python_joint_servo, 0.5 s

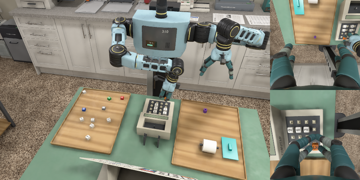R joints 84 -7 -95 88 86 -99 -85, 339 76 84, -1 -25 -97, -100 1 0, 0, tips 19 -4 130, 19 7 130, -19 16 130, -19 -14 130. L joints 100 77 -68 121 -71 115 -41, 357 314 300, 0 0 -100, 0 -100 0, 112, tips 19 66 131, 19 -66 131, -19 -66 131, -19 66 131. Torso joints 730. Base. Camera 1225 159 909, -73 -20 -66, -24 97 -4
right.servo_j([1.466, -0.122, -1.665, 1.528, 1.496, -1.736, -1.477])
right.gripper.move(0.000)
right.move_thumb(0.019, -0.004, 0.130)
right.move_index(0.019, 0.007, 0.130)
right.move_middle(-0.019, 0.016, 0.130)
right.move_ring(-0.019, -0.014, 0.130)
left.servo_j([1.743, 1.341, -1.191, 2.105, -1.235, 2.013, -0.723])
left.gripper.move(0.112)
left.move_thumb(0.019, 0.066, 0.131)
left.move_index(0.019, -0.066, 0.131)
left.move_middle(-0.019, -0.066, 0.131)
left.move_ring(-0.019, 0.066, 0.131)
torso.move(0.730)
base.move(0.000, 0.000, 0.000)

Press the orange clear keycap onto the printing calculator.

right.servo_j([1.440, -0.138, -1.694, 1.505, 1.464, -1.704, -1.485])
right.move_thumb(0.019, 0.004, 0.126)
right.move_index(0.019, -0.008, 0.123)
right.move_middle(-0.019, 0.001, 0.125)
right.move_ring(-0.019, 0.000, 0.125)
